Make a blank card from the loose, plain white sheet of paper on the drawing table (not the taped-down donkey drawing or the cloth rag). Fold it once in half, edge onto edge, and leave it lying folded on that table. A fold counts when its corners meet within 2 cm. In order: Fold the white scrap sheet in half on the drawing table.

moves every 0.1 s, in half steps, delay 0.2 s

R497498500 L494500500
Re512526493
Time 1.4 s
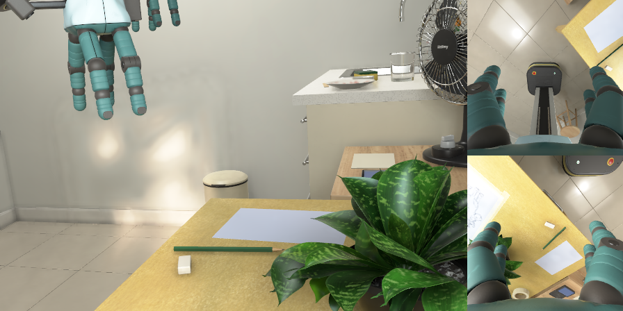C512 R464508397500600500452500588112t519434631i519566631m481566631r481434631e413450340 L465480502500600500548500412112t519566631i519434631m481434631r481566631e394455502

Re529564481 Le500502500
Re543602475
Re552620480
Re549618491
Re542600501 Le500502506
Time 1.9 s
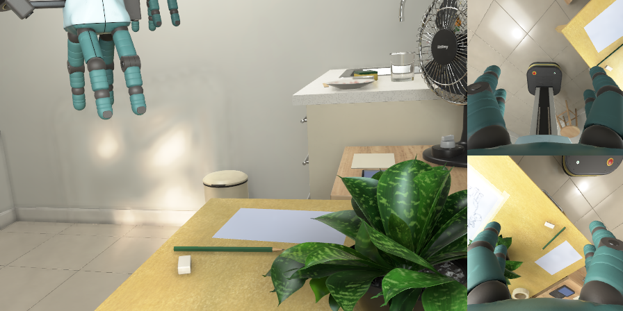C512 R464508397500600501452499588112t519434631i519566631m481566631r481434631e416458337 L465480502500600500548501412112t519566631i519434631m481434631r481566631e394455501

Re531574505
Re521550506 Le499502507
hold
Re510520504
Le500502500
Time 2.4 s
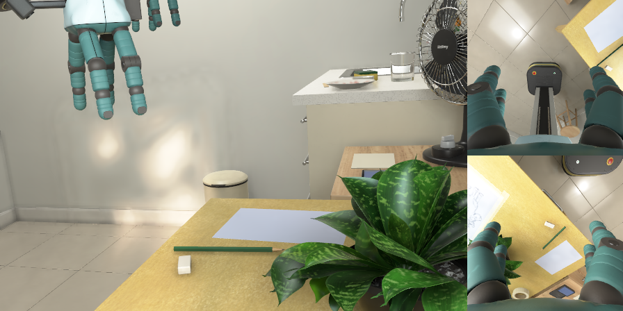C512 R464508397500600501452499588112t519434631i519566631m481566631r481434631e423476336 L465480502500600500548501412112t519566631i519434631m481434631r481566631e395455501

hold
hold
Re506510503
Re506512503
R499500501t500503500i500497500m500497500r500503500e507512504
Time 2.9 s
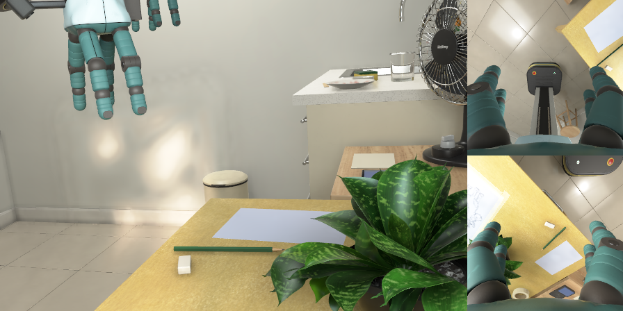C512 R464508397500600500452500588112t519434631i519566631m481566631r481434631e424478337 L465480502500600501548501412112t519566631i519434631m481434631r481566631e394455501

R512506514500496500500t500512500i500488500m500488500r500512500e519514512
R529516530500492500500e538510524 Le500502503
R554530551500486500500t500511500i500489500m500489500r500511500e555506544
R576540568500480497500t500511499i500490499m500490499r500510499
R592548581498476496500t500511500i500489500m500489500r500511500
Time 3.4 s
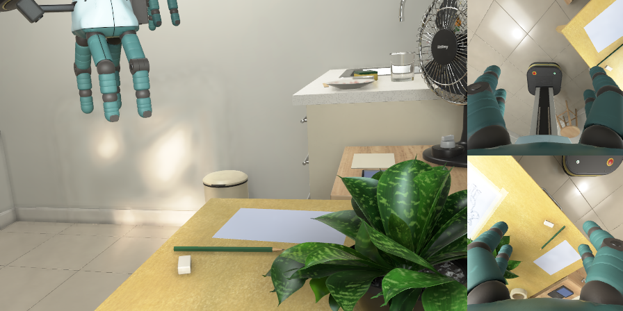C512 R466509399499600501450499587094t519445631i519556632m481556632r481444632e427480338 L465479502500600501548501412112t519566631i519434631m481434631r481566631e394455502

R593552582498476496500t500511500i500489500m500489500r500511500
R590556582500474497500t500512500i500488500m500488500r500512500
R587560579500474497500t500512500i500489500m500489500r500511500
R586564578500472497500t500512500i500489500m500489500r500511500
R586568578501470496500t500505500i500489500m500489500r500511500
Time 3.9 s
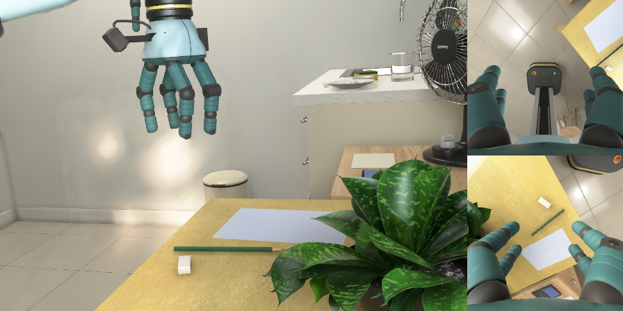C512 R485519415499600500437500577063t519461631i519541631m481541631r481459631e442481352 L465480502500600501548501412112t519566631i519434631m481434631r481566631e395455502

R585572577503470497500t500505500i500495500m500495500r500505500e547516593
R580576575503468497500i500495500m500495500r500505500
R577580573501466496500t500507499i500492498m500492498r500508498
R574584570501464496500t500501500i500497500m500497500r500503500
R573592566501462496500i500499500m500499500
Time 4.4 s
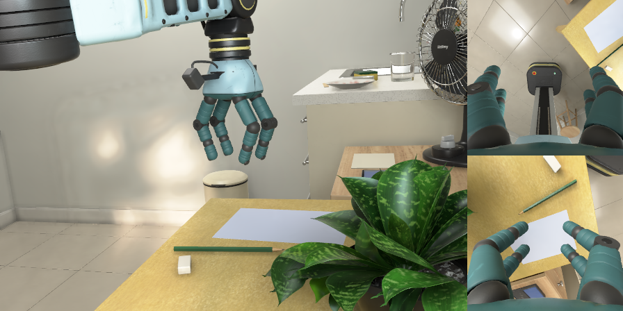C512 R502534431498600500422499562043t519471631i519530631m481530631r481470631e452484371 L465480502500600501548501412112t519566631i519434631m481434631r481566631e395455502

R566596562501462496500
R554592551501466496500t500499500r500499500
R538578538500470497500
R522552523
R507528510500490497500
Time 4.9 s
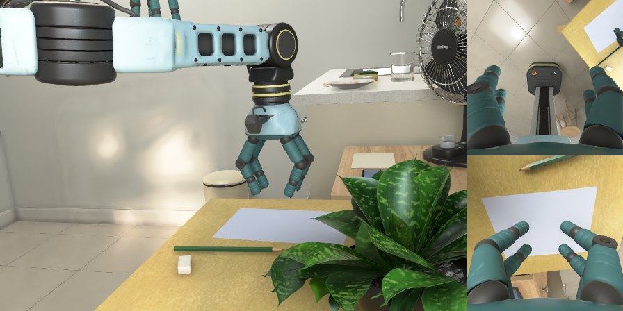C512 R517552444499600500408499540040t519472631i519528631m481528631r481472631e456490395 L465480502500600501548501412112t519566631i519434631m481434631r481566631e395455502

hold
hold
hold
R496500502
hold
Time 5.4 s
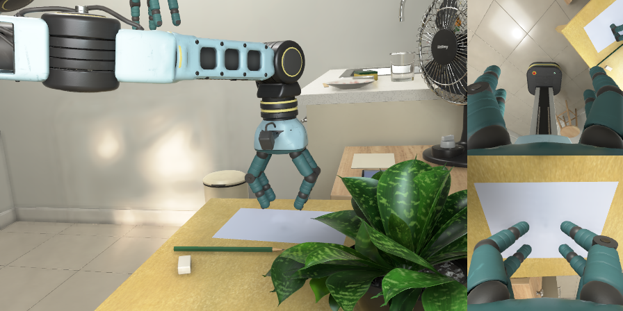C512 R519557445500600500406500534040t519472631i519528631m481528631r481472631e455493403 L465479502500600501548501412112t519566631i519434631m481434631r481566631e394455502

hold
R496518502
R494536503
R494544503500502500500
R494540500
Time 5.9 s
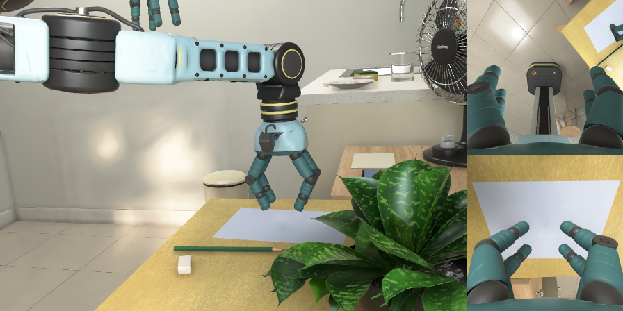C512 R519559446500600500406500534040t519472631i519528631m481528631r481472631e455493404 L465480502500600501548501412112t519566631i519434631m481434631r481566631e395455502

R496528499 Le502504510
R496518499
hold
hold
hold
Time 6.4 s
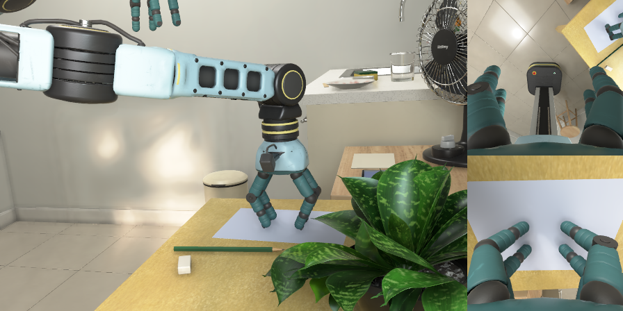C512 R519566446500600500406500535040t519472631i519528631m481528631r481472631e454496407 L465480502500600501548501412112t519566631i519434631m481434631r481566631e395455503

hold
Rt500505500i500495500m500495500r500505500
hold
Rt500505500
Rt500505500i500495500m500495500r500505500
Rt500505500i500495500m500495500r500505500
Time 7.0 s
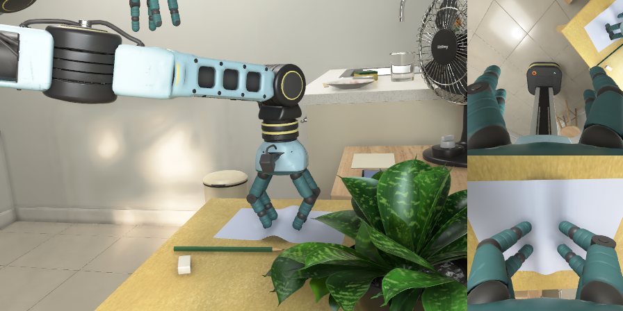C512 R519566446500600500406500535033t519476631i519525631m481525631r481475631e454496407 L465480502500600500548501412112t519566631i519434631m481434631r481566631e395455503

Rt500505500i500495500m500495500r500505500
Rt500505500i500495500m500495500r500505500
Rt500505500i500495500m500495500r500505500
Rt500505500i500495500m500495500r500505500
Rt500505500i500495500m500495500r500505500
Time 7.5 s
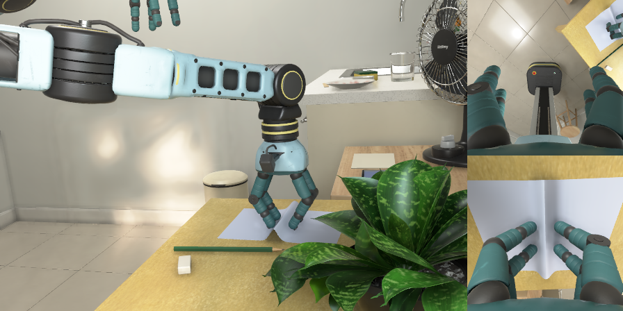C512 R519566446500600500406500535020t519482631i519519631m481520631r481481631e454496408 L465480502500600500548501412112t519566631i519434631m481434631r481566631e395455503

Rt500505500i500495500m500495500r500505500
Rt500505500i500495500m500495500r500505500
Rt500505500i500495500m500495500r500505500
Rt500505500i500495500m500495500r500505500
Rt500505500i500495500m500495500r500505500
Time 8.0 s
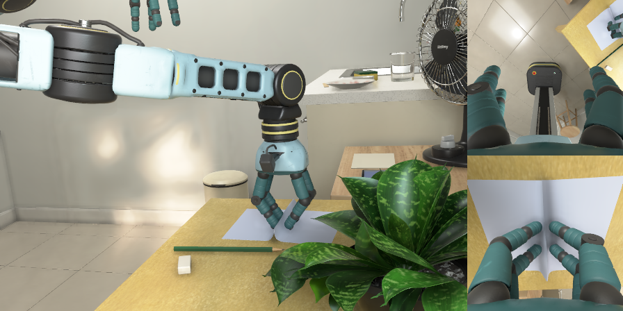C512 R519566446500600500406500535007t519489631i519512631m481513631r481488631e454496407 L465480502500600500548501412112t519566631i519434631m481434631r481566631e395455503

Rt500506500i500494500m500495500r500505500
Rt500501500m500494500r500505500
Rt500500499i500498499m500494500r500506500
Rm500493499r500507499
Rt500506498i500494497m500494497r500506497
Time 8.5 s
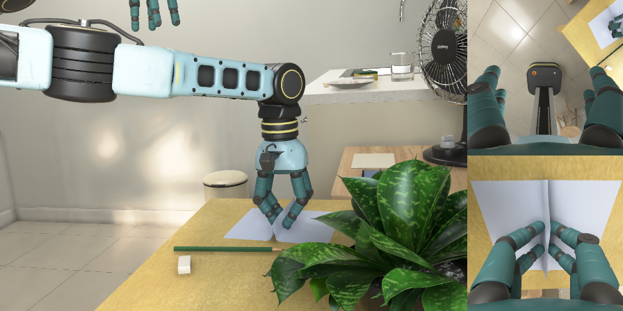C512 R519565446500600500406500535002t519492632i519510632m481510632r481492632e454496408 L465479502500600500548501412112t519566631i519434631m481434631r481566631e395455503

Rt500510496i500487494m500487493r500513493
R496504499500500500500t500514494i500480490m500480489r500519489
Rt500515493i500478489m500479489r500521489
R494496500
R494488500
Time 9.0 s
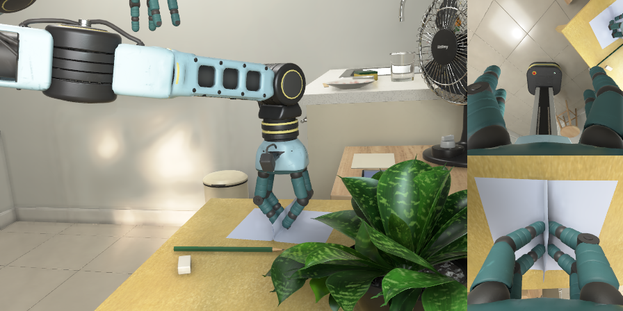C512 R519565446500600500406500535000t519493631i519509631m481508631r481493631e454496407 L465480502500600500548501412112t519566631i519434631m481434631r481566631e395455503

R496474499
R496460499
R494446497
R494436500
R494432500
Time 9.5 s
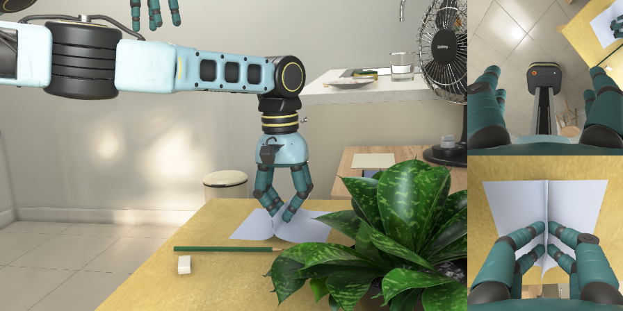C512 R519562446500600500406500535000t519493631i519509631m481508631r481493631e455495405 L465480502500600500548501412112t519566631i519434631m481434631r481566631e395455503

R494432500
R496436499
R496442499
R497450500498500496500
R499460499495500490500
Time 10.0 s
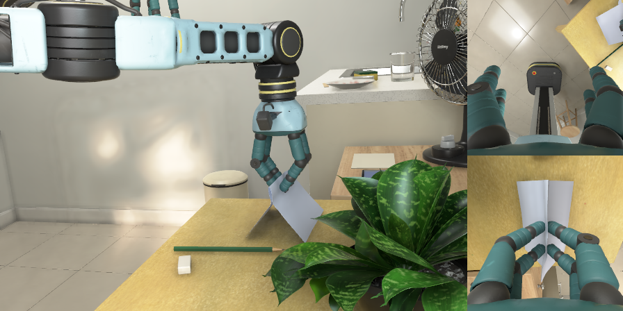C512 R519548446500600500406500535000t519493631i519509631m481508631r481493631e456489401 L465480502500600500548501412112t519566631i519434631m481434631r481566631e395455503

R506470497492500479500
R510480495488500469500
R514486494485500461500
R514492494483500457500
R515496492483500454500
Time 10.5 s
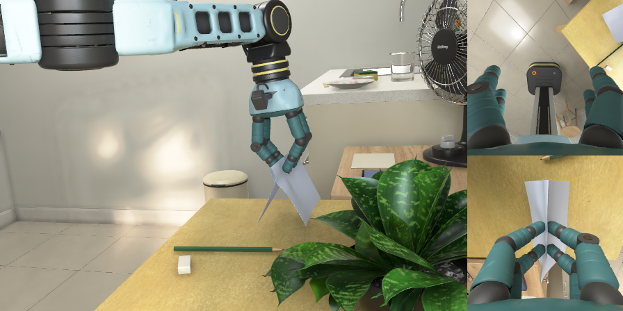C512 R521542445513599495407514535000t519493631i519509631m481508631r481493632e457486397 L465480502500600500548501412112t519566631i519434631m481434631r481566631e395455503

R517500494483500454500
R517502494483498454500
R517504494483500454500
R517506494483500454500
R518506492481500452500
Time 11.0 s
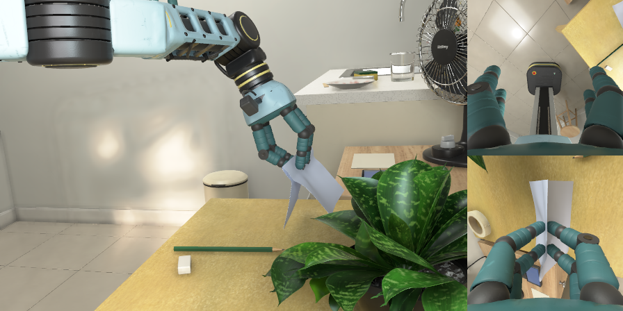C512 R526541443544589484417546531000t519493631i519508631m481508631r481493632e456485391 L465480502500600500548501412112t519566631i519434631m481434631r481566631e395455503

R518508492481500452500
R518508492483500454500
R515510492485500458500
R513508495486498462500
R508506497489498471500
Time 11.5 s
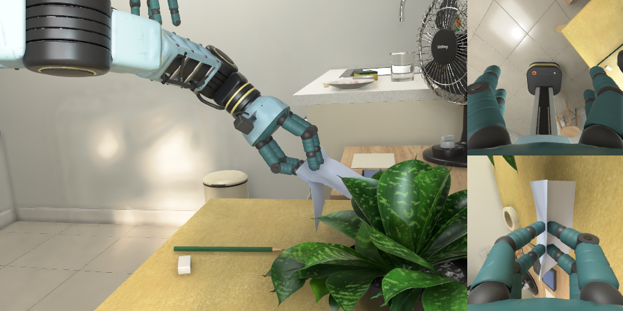C512 R531543441569567474437574524000t519493631i519508631m481508631r481493632e456487390 L465480502500600500548501412112t519566631i519434631m481434631r481566631e395455503

R504504498494500480500
R501502499
R499500499498500496500
R499498499499500499500
R497498500
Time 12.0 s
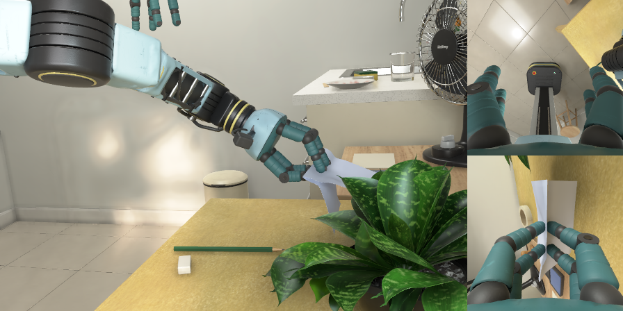C512 R533544441579553471450585519000t519493631i519509631m481508631r481493632e456490392 L465480502500600501548501412112t519566631i519434631m481434631r481566631e395455503

hold
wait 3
R494496500
hold
hold
hold
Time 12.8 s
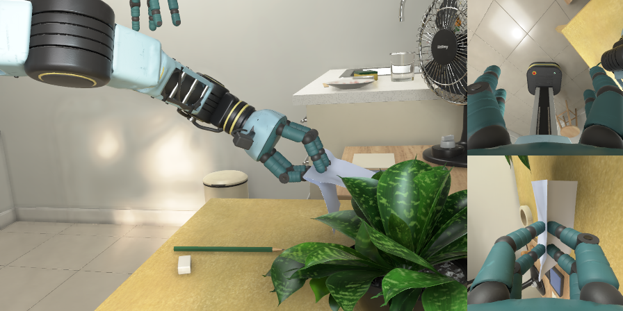C512 R533544441580553471450585518000t519493631i519509631m481508631r481493632e456490392 L465480502500600500548501412112t519566631i519434631m481434631r481566631e395455503

R496506502
R493514502
R485524505
R476528508
R466532512
R460536517
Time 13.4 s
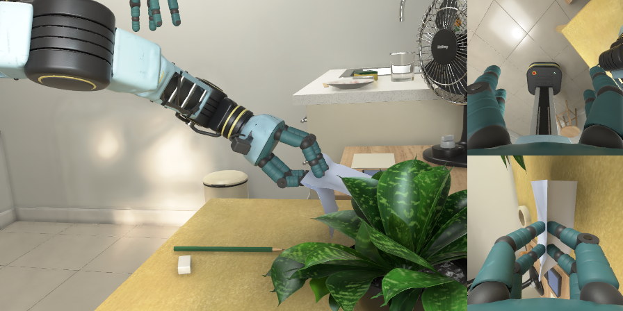C512 R531546441580553471450585518000t519493631i519509631m481508631r481493632e456491392 L465480502500600500548501412112t519566631i519434631m481434631r481566631e395455503

R457540517
R457542517
R462544514501500501500
R468542511502500504500
R479532508506500514500
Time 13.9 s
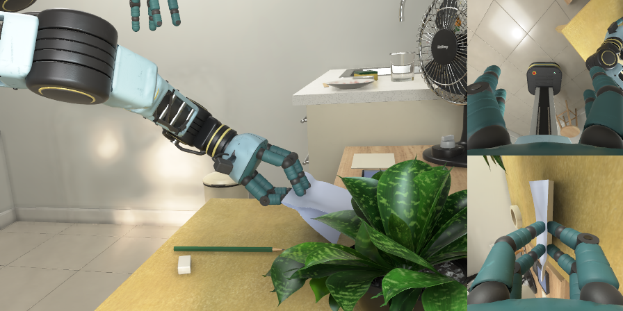C512 R524555444580553471450585518000t519493631i519509631m481508631r481493632e456494394 L465480502500600500548501412112t519566631i519434631m481434631r481566631e395455503

R485520505508500524500
R489510503514500535500
R489506503515500542500
R490504505518500545500
R492504503517500546500
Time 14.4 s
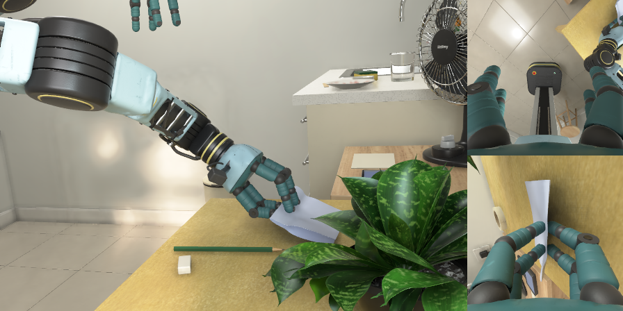C512 R520561445571565474439576523000t519493631i519509631m481508632r481493632e455496394 L465480502500600500548501412112t519566631i519434631m481434631r481566631e395455503

R492504503517500546500
R492504503517500546500
R490504502519500548500
R492504503520500546500
R492504503520500546500
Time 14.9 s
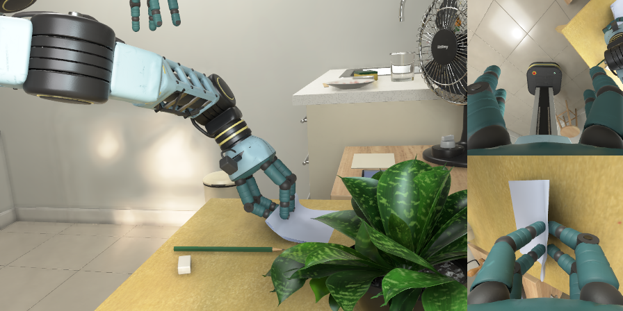C512 R518563446546587482418549530000t519493631i519509631m481508631r481493632e455495392 L465480502500600500548501412112t519566631i519434631m481434631r481566631e395455503

R492504503518500545500
R492504503517500543500
R492504503514500541500
R492502503512500534500
R493500502509500525500t500514493
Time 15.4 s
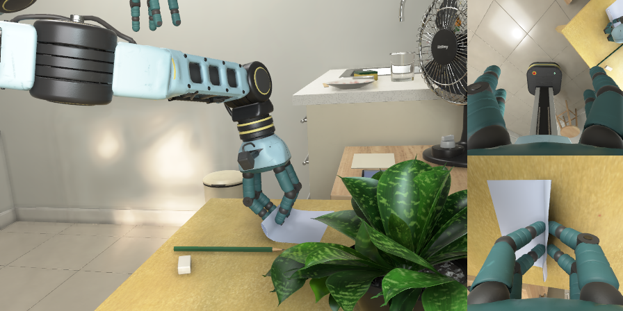C512 R516564447515599494408516535000t519494631i519509631m481508631r481493632e455496395 L465480502500600501548501412112t519566631i519434631m481434631r481566631e395455503

R494500500508500515500
hold
hold
hold
hold
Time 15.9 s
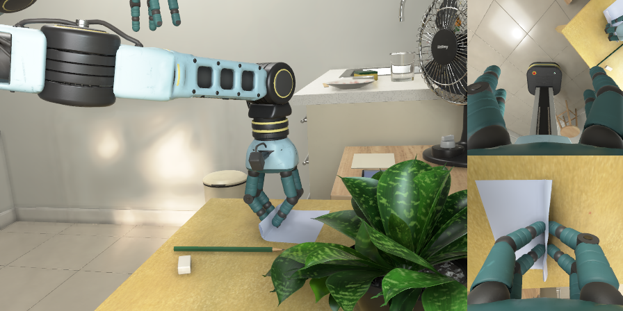C512 R515565447500600500406500535000t519494631i519509631m481508631r481493632e455496401 L465480502500600501548501412112t519566631i519434631m481434631r481566631e395455503

R494496500t500511494i500482491m500483491r500517490
R494494500t500498498i500496496m500497496r500502496
R494492500t500484499i500513499m500514499r500485499
R494490500t500479500i500520500m500520500r500479500
R494488500t500480501i500521501m500521501r500478501
R493486502t500490501i500513501m500512501r500487501
R492484503t500497500i500505500r500495500
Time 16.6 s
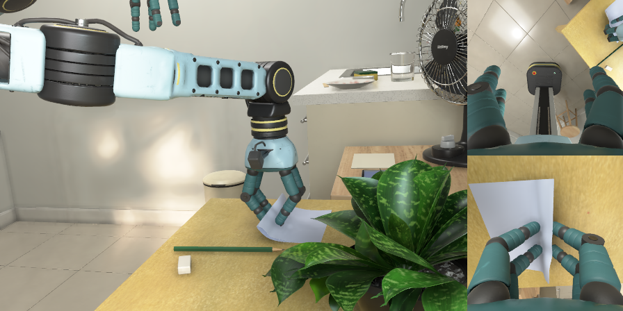C512 R515564447500600500406500535018t519482631i519516630m481516630r481484631e455496400 L465480502500600500548501412112t519566631i519434631m481434631r481566631e395455503

R492482503
R493480502
R493476502
R492466500
R492454500
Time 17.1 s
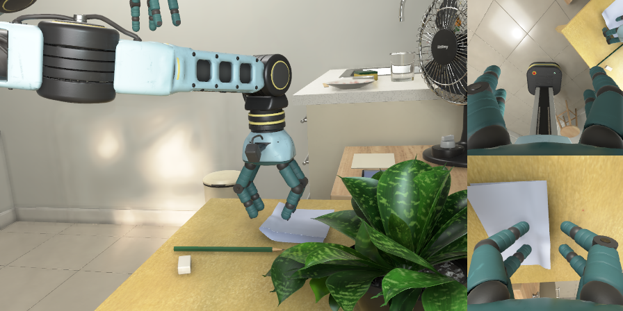C512 R514561448500600500406500535039t519472631i519528631m481528631r481472631e455495399 L465480502500600500548501412112t519566631i519434631m481434631r481566631e395455503

R490430499
R487410496
R480392492
R471384487
R461384483e501450458
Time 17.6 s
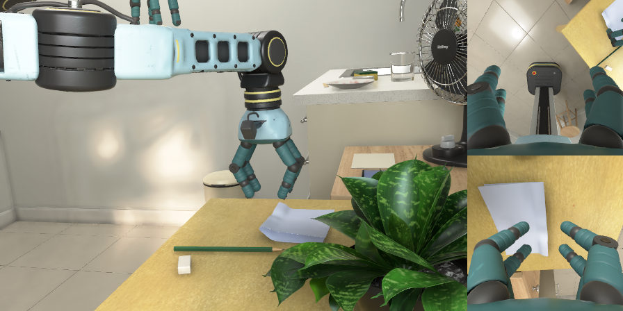C512 R513551448500600500406500535039t519472631i519528631m481528631r481472631e456491395 L465480502500600500548501412112t519566631i519434631m481434631r481566631e395455503

R455392477
R457414479
R464436483
R477462489
hold
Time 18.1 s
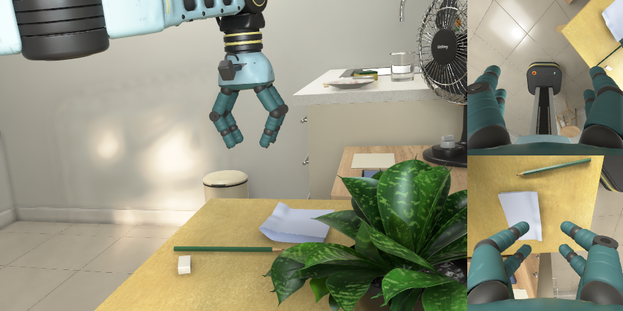C512 R506529444501600500406501535040t519472631i519528631m481528631r481472631e456482386 L465480502500600500548501412112t519566631i519434631m481434631r481566631e395455503

hold
hold
hold
hold
hold
